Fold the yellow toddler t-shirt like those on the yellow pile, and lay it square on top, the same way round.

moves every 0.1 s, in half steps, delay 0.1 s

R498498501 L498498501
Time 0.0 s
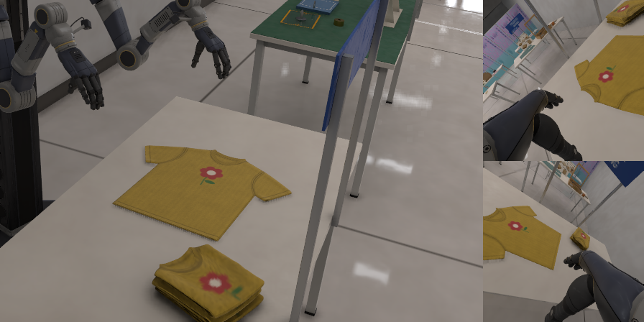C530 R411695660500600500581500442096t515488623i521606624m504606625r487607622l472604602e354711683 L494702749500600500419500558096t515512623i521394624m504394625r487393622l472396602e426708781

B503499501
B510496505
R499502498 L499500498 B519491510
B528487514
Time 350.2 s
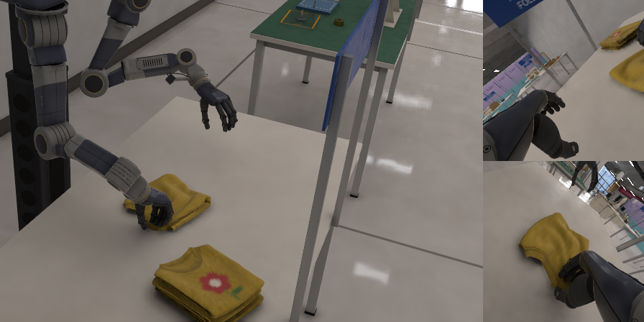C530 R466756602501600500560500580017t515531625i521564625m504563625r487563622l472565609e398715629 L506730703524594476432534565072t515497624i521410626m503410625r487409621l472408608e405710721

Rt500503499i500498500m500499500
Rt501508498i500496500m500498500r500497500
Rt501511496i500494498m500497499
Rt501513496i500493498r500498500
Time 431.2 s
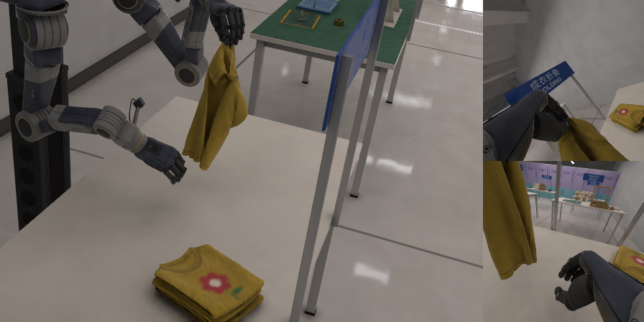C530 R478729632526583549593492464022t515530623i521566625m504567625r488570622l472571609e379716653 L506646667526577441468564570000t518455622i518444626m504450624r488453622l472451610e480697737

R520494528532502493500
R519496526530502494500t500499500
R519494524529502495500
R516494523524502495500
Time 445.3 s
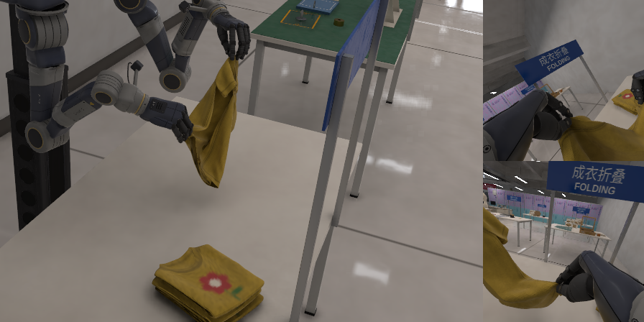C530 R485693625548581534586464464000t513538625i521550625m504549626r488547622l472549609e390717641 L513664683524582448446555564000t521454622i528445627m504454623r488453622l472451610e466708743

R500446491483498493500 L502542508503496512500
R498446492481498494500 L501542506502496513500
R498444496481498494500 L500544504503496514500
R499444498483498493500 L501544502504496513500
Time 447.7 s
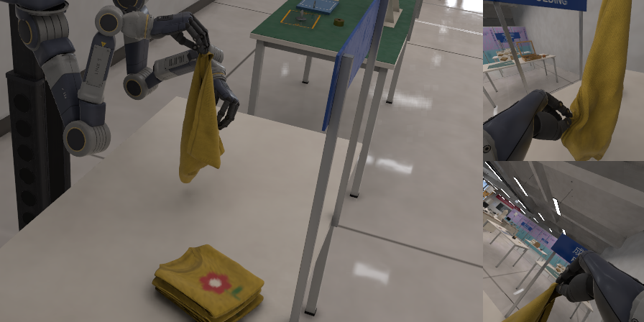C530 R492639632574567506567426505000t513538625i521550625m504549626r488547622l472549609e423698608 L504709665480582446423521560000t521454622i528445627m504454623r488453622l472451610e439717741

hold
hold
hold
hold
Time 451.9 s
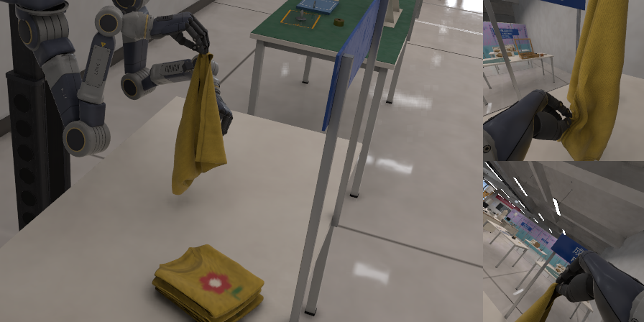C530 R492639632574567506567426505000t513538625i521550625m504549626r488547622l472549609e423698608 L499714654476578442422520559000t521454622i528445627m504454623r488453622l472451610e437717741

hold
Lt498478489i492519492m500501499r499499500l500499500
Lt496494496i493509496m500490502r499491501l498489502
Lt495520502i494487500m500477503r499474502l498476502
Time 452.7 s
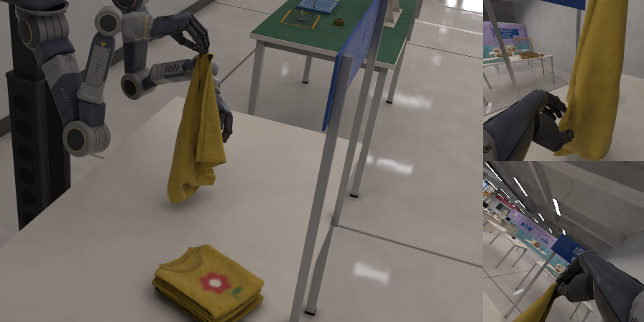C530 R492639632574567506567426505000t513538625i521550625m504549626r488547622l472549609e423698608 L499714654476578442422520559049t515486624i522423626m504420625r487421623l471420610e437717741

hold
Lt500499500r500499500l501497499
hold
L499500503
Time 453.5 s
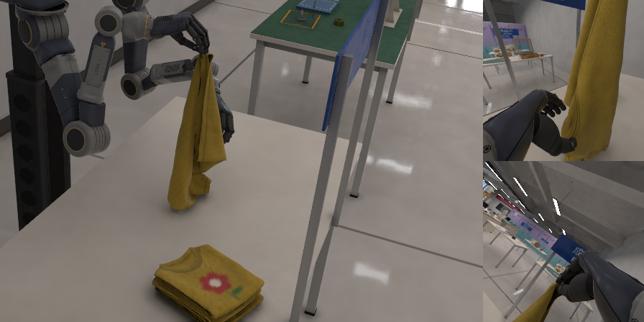C530 R492639632574567506567426505000t513538625i521550625m504549626r488547622l472549609e423698608 L500714654477578442422520559056t515489624i521418625m504418625r488417622l473415609e437717741

L501498511
L503498516
L504496522
L503496530500502500500
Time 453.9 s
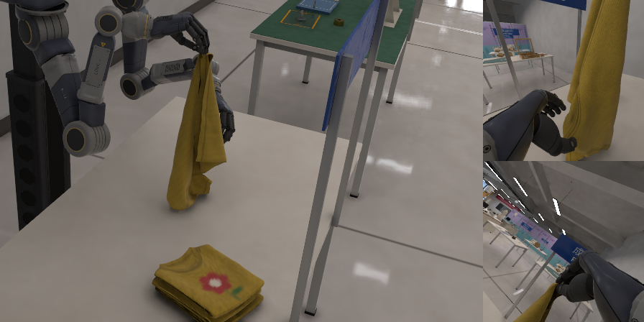C530 R492639632574567506567426505000t513538625i521550625m504549626r488547622l472549609e423698608 L501714657477578442422520559056t515489624i521418625m504418625r488417622l473415609e436717741

L505496538
L508496543
L508494547
L508494543
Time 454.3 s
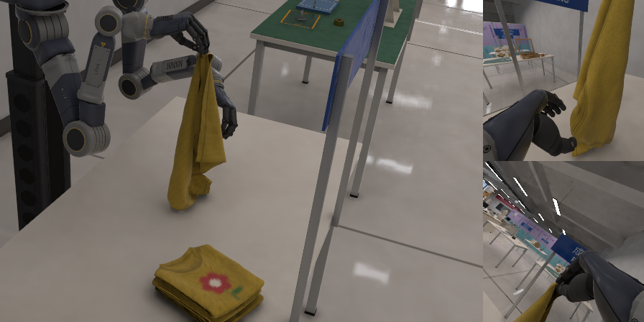C530 R492639632574567506567426505000t513538625i521550625m504549626r488547622l472549609e423698608 L502713665476578442422520559056t515489624i521418625m504418625r488417622l473415609e435717742

L503498525
hold
hold
hold
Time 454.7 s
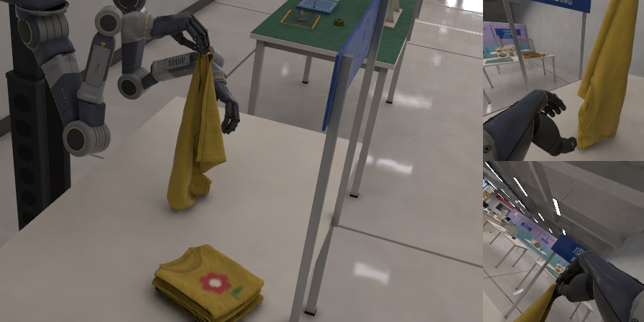C530 R492639632574567506567426505000t513538625i521550625m504549626r488547622l472549609e423698608 L503713670476578442422520559056t515489624i521418625m504418625r488417622l473415609e434717742

hold
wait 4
R498498501500494500500
R500498500500486500500 L498498501
R499496498500482500500
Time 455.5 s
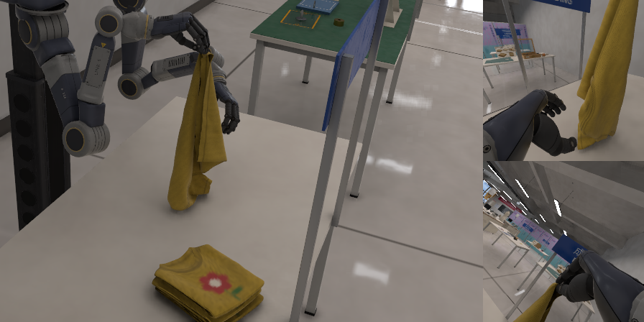C530 R492639632574567510566426509000t513538625i521550625m504549626r488547622l472549609e422698607 L503713670476578443422520559056t515489624i521418625m504418625r488417622l473415609e434717742

R499496498500480500500
R498494496500478500500
R499494498500474500500
R499494498499472498500
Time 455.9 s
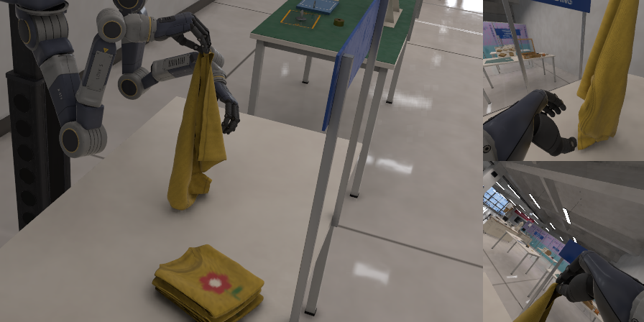C530 R492638632571567522564426520000t513538625i521550625m504549626r488547622l472549609e421697605 L503712670476578443422520559056t515489624i521418625m504418625r488417622l473415609e434717742

R499494498500470500500
R499494498500466500500e500486482
R499494498500466500500
R499492498502466499500
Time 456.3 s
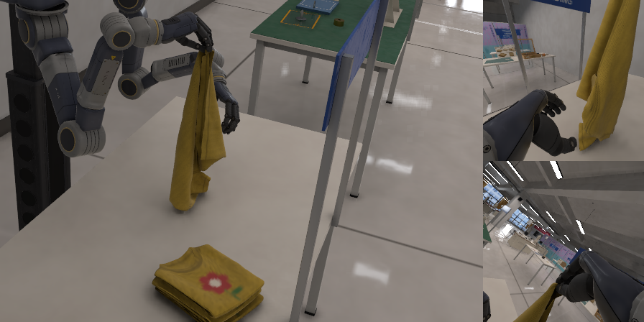C530 R492637632563567539557426535000t513538625i521550625m504549626r488547622l472549609e421695602 L503712669476578443422520559056t515489624i521418625m504418625r488417622l473415609e434717742

R501492497502464499500
R502494499500464500500
R500494500500466500500
R500494500500468500500
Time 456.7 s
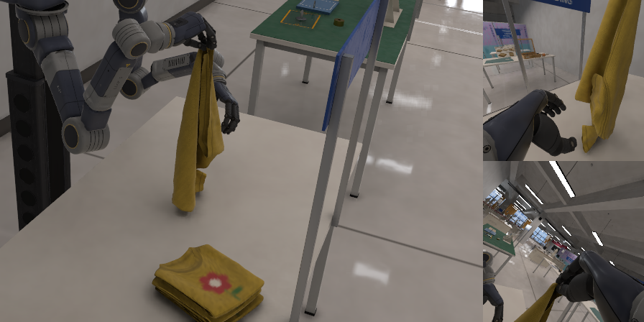C530 R492636632551567555545425549000t513538625i521549625m504549626r488547622l472549609e425690600 L503713669476578443422520559056t515489624i521418625m504418625r488417622l473415609e434717742

R500492500500470500500
R500494500500470500500
R500494500500472500500
R500494500500476500500
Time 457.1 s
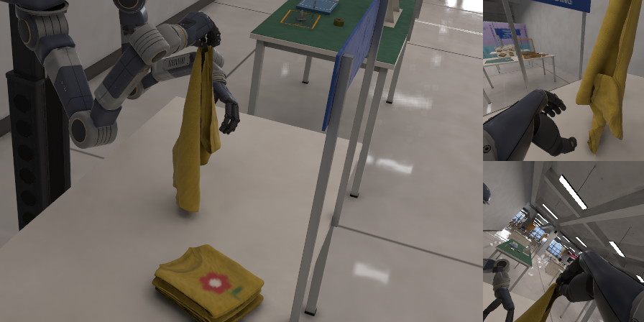C530 R492635631537566565533425558000t513538625i521549625m504549626r488547622l472549609e430685598 L503713669476578443422520559056t515489624i521418625m504418625r488417622l473415609e434717742

R500496500498480501500
R500498500498482501500
R499496503500486500500
hold
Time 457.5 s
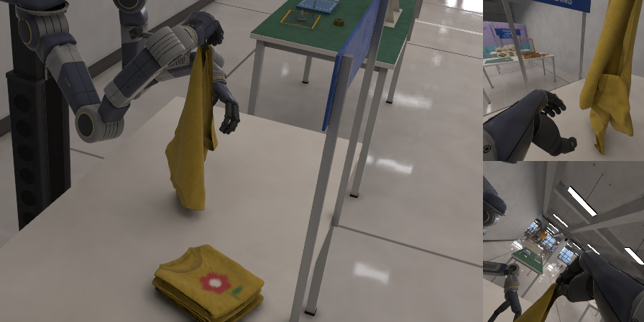C530 R492634631528567569525425562000t513538625i521549625m504549626r488547622l472549609e434681598 L503713669476578443422520559056t515489624i521418625m504418625r488417622l473415609e434717742

R496498502500498500500
hold
hold
hold
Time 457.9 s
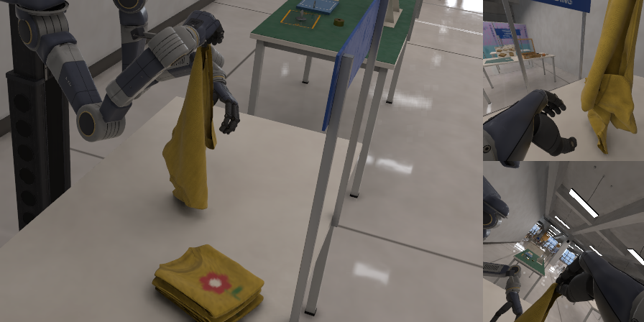C530 R492634631527567570524425562000t513538625i521549625m504549626r488547622l472549609e434680598 L503713669476578443422520559056t515489624i521418625m504418625r488417622l473415609e434717742

hold
hold
hold
hold
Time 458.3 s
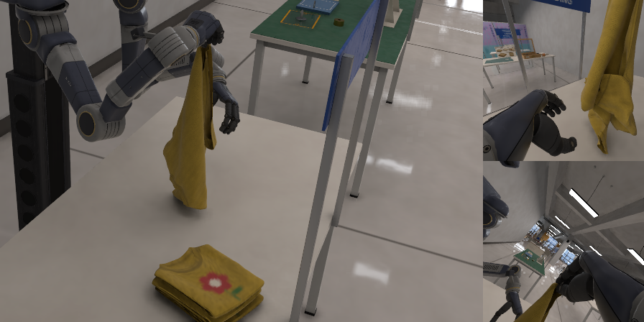C530 R492634631527567570524425562000t513538625i521549625m504549626r488547622l472549609e434680598 L503713669476578443422520559056t515489624i521418625m504418625r488417622l473415609e434717742

hold
hold
hold
hold
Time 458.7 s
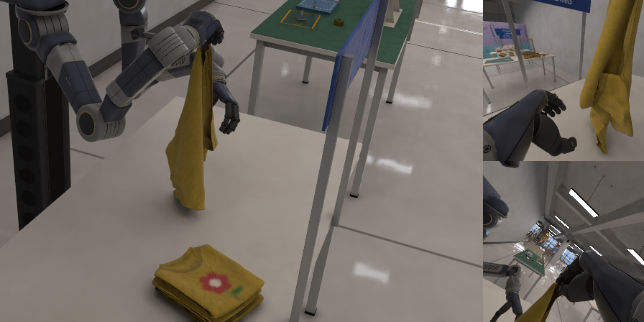C530 R492634631527567570524425562000t513538625i521549625m504549626r488547622l472549609e434680598 L503713669476578443422520559056t515489624i521418625m504418625r488417622l473415609e434717742

hold
hold
hold
hold
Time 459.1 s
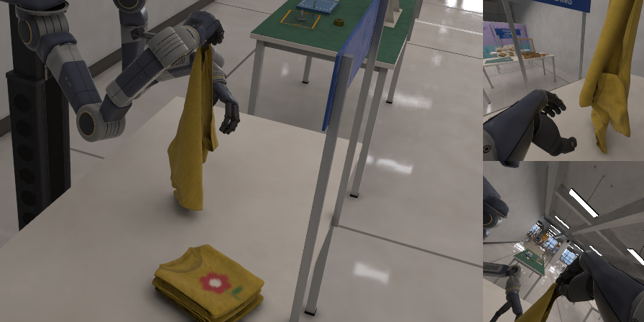C530 R492634631527567570524425562000t513538625i521549625m504549626r488547622l472549609e434680598 L503713669476578443422520559056t515489624i521418625m504418625r488417622l473415609e434717742

hold
hold
R499498503499506498500 L496502502498498501500t500496500i500504500m500504500r500504500l500505500
R497500504499512498500 L496504502497498504500t500495500i500505500m500505500r500505500l500506500
R495500503500516500500 L496504502497498504500t500495500m500505500r500505500
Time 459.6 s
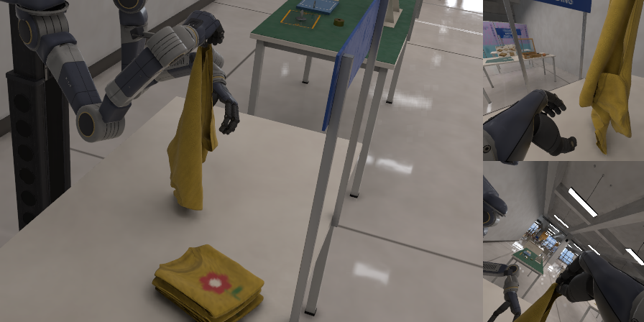C530 R492634631531567568527425561000t513538625i521549625m504549626r488547622l472549609e433682598 L503713669475577442421519559051t515486625i520421625m504421625r488420622l473419609e433717742

R495498503500520500500 L496504502497498504500m500501500
R495498503500524500500 L495504503496496506500t500488498i500506499m500503499
R495498503500526500500 L494506501496496506500t500498500i500501500m500501500
R495498503500528500500 L492506502496496506500t500491499i500505500m500504500
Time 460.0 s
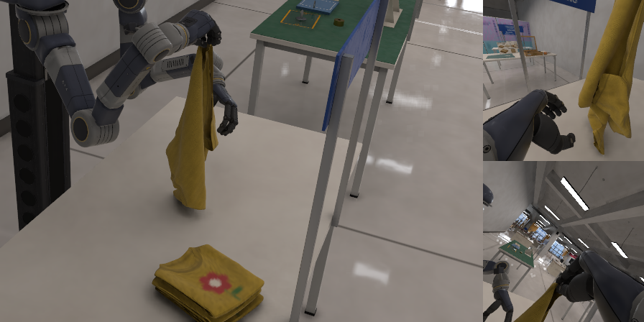C530 R492634631542567562537426555000t513538625i521549625m504549626r488547622l472549609e429686599 L502714669474575439419517556038t515478624i520426625m504424625r488423622l473421609e431717742

R495498504500530500500e475520499 L492508502496496506500t500505501i501498501m500500501
R495500504500532500500 L494508501495496507500m500499500
R494500505500534500500 L494510501495496507500
R494500505500534500500 L493510504495496507500i500499500
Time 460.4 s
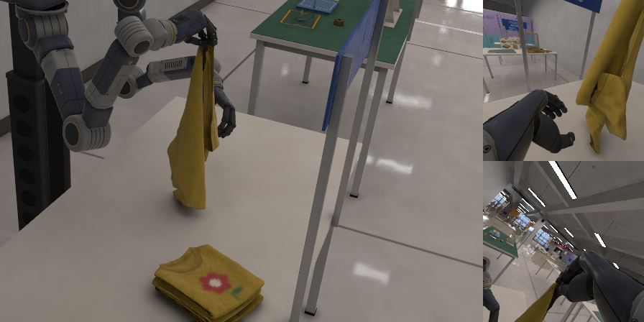C530 R492634631556567549550426544000t513538625i521549625m504549626r488547622l472549609e424690599 L501716669472571436417515553043t515482625i521424626m504424625r488423622l473421609e428717742

R496498506500534500500 L493510504495496507500
R496498506500534500500 L494510501495496507500
R496500506500534500500 L494508501495496507500
R496498506499534498500 L492508502495496507500
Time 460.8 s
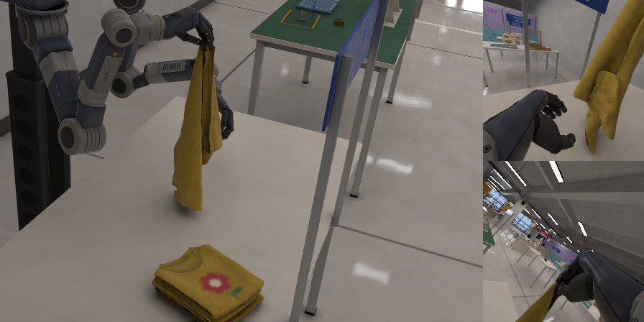C530 R492634632566567533560426530000t513538625i521549625m504549626r488547622l472549609e422693600 L500718669470567432414512550044t515482625i521424626m504423625r488423622l473421609e425717742

R496498506499532498500 L492508502495496507500
R495498504500528500500 L495508503496496506500
R495498504500526500500 L495508503496496506500
R498498505500524500500 L494506501496496506500
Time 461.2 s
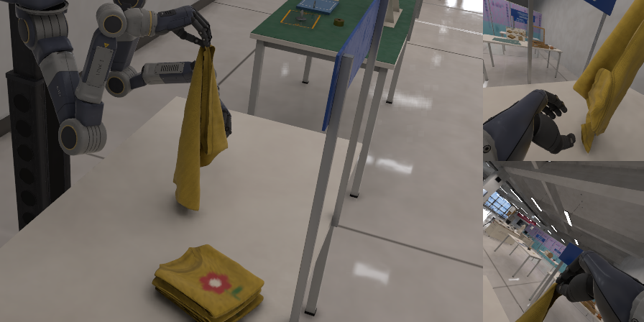C530 R492634632573566517565425515000t513539625i521549625m504549626r488547622l472549609e423694602 L499720669469563429412509547044t515482625i521424626m504423625r488423622l473421609e423717742

R498498505500522500500 L494506501
R497500504498518501500 L496504502497498504500
R497500504498514501500 L496502502497498504500
R497498504500508500500
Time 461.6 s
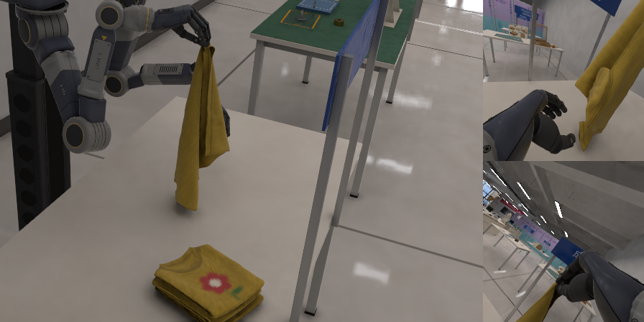C530 R492634632574567507567426506000t513539625i521549625m504549626r488547622l472549609e425692602 L498721669468561427411507545044t515482625i521424626m504423625r488423622l473421609e421716742

hold
hold
hold
L498500501
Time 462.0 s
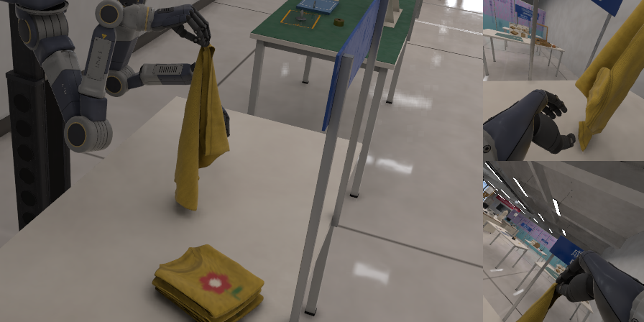C530 R492634632574567506567426505000t513539625i521549625m504549626r488547622l472549609e425692602 L498721669468561427411507545044t515482625i521424626m504423625r488423622l473421609e421716742

hold
hold
hold
R496498502 L495502498495500503500t500497500i500502500m500501500r500503500l500503500
L491508495492500506500t500490498i500506499m500503499
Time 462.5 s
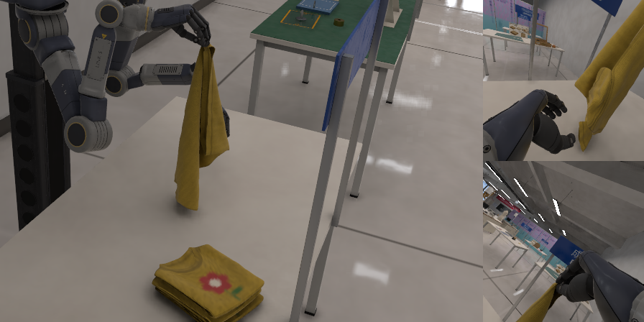C530 R492634632574567506567426505000t513539625i521549625m504549626r488547622l472549609e425692602 L497722669467559426411507545043t515482625i521424626m504424625r488423622l473421609e421716742

L490512494488500508500t500496500i500502500m500501500
L487512491486500509500t500489498i500506499m500503499
R498498501 L486514489483498511500t500504501i500499501m500501501
L485514487481498511500i500499500
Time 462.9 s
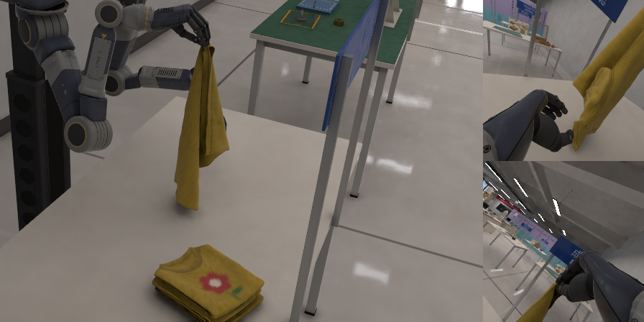C530 R492634632574567506567426506000t513539625i521549625m504549626r488547622l472549609e425692602 L495724667464549421410505544030t515473624i521429625m504426625r488426622l473424609e418716742

L486514485479500512500
L484512481479500512500
L484508481483500511500
L484504481488500508500
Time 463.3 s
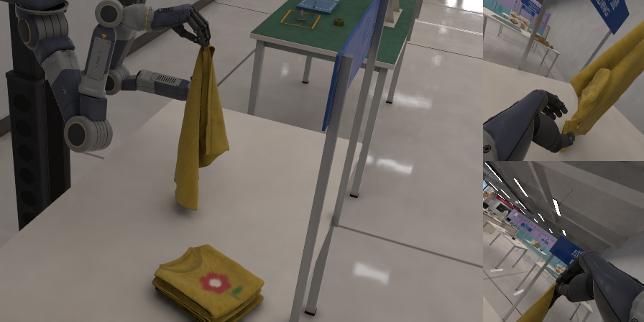C530 R492634632574567506567426505000t513539625i521549625m504549626r488547622l472549609e425692602 L492726662460533415410503543038t515480625i521427625m504426626r488426622l473424609e416716743

L485502478
L486500476498500501500
L487498477
L489498478
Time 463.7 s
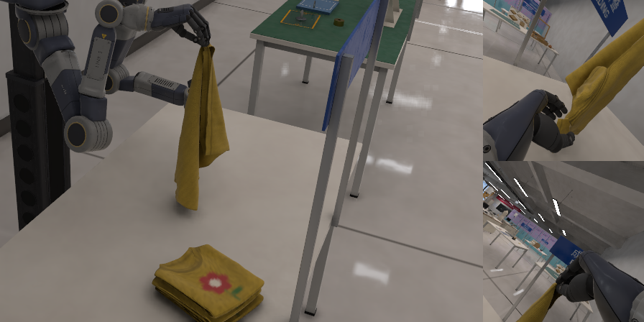C530 R492634632574567506566426505000t513539625i521549625m504549626r488547622l472549609e425692602 L489727657459530414410502543038t515480625i521427625m504426626r488426622l473424609e415715743

L490498480
L491498482
L493498486
L497500488
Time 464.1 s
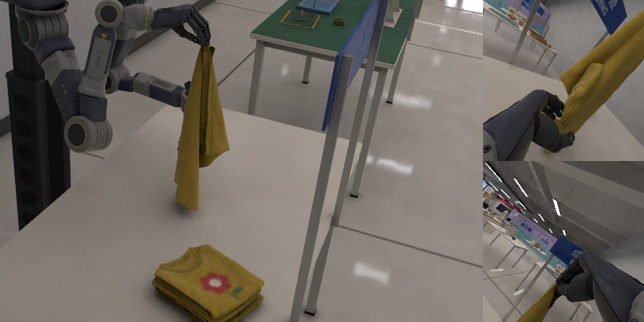C530 R492634632574567506567426505000t513539625i521549625m504549626r488547622l472549609e425692602 L487726653459530414410502543038t515480625i521427625m504426626r488426622l473424609e415715744

L497500495
hold
hold
Lt500494500i500505500m500506500r500506500l500506500
L499496503
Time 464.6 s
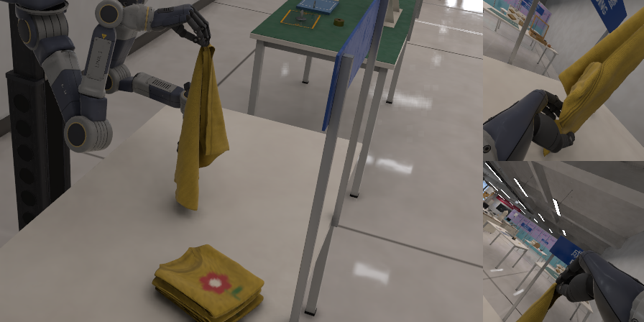C530 R492634632574567506567426505000t513539625i521549625m504549626r488547622l472549609e425692602 L487726652459530414410502543036t515479625i521428625m504427626r488427622l472425609e416715744

Lt500494500m500506500r500506500
Lt500495500i500505500m500506500r500506500l500505500
L498496501t500495500m500506500r500506500l500505500
Lt500495500i500505500m500506500r500506500l500505500
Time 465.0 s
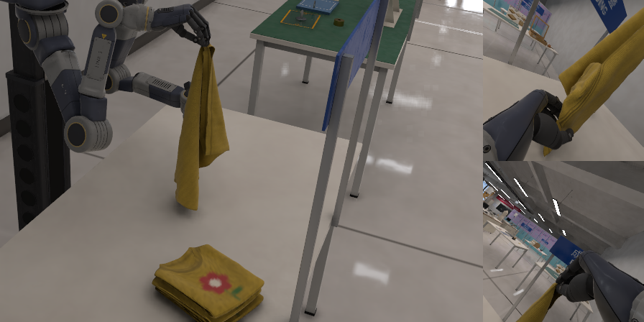C530 R492634632574567506567426505000t513539625i521549625m504549626r488547622l472549609e425692602 L487726652459530414410502543022t515471625i521434625m504436626r488435622l472432609e416715744

L498496501t500495500i500505500m500506500r500506500l500505500
Lt500495500i500505500m500506500r500506500l500505500
Lt500495500i500505500m500506500r500506500l500505500
Lt500495500i500505500m500506499r500506500l500505500
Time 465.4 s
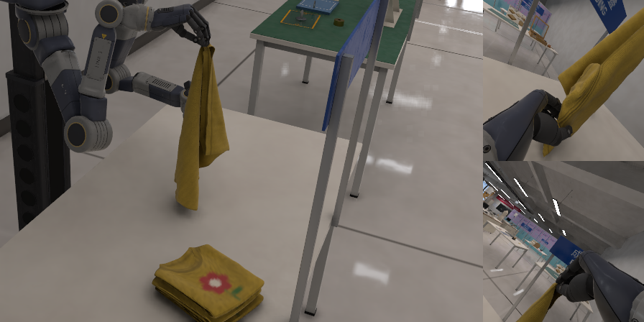C530 R492634632574567506566426505000t513539625i521549625m504549626r488547622l472549609e425692602 L487726652459530414410502543009t515466625i521440625m504443626r488442622l472438609e416716744

Lt500495500i500505500m500506499r500506500l500505500
Lt499495500i500505500m500506500r500506499l500505500
Lt499494500i500505500m500505500r500506499l500505500
Lt500493500i500506500m500505500r500505500l500505500
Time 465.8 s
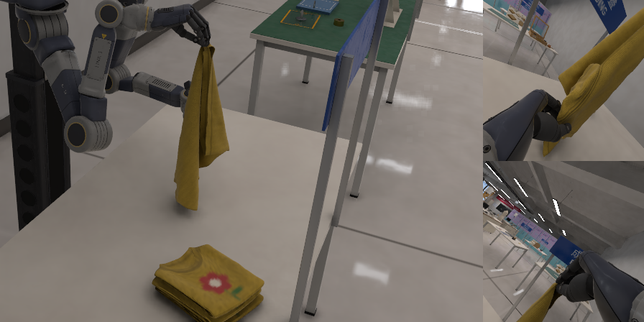C530 R492634632574567506567426505000t513539625i521549625m504549626r488547622l472549609e425692602 L487726652459530414410502543000t515462625i521445626m504449626r488449621l472444609e416716744

Lt500492499i500506499m500505499l501505500
Lt500496499i500508498r500502500l501505500
Lt501484495i499509497m501506497
Lt502473489i498514494m501508495
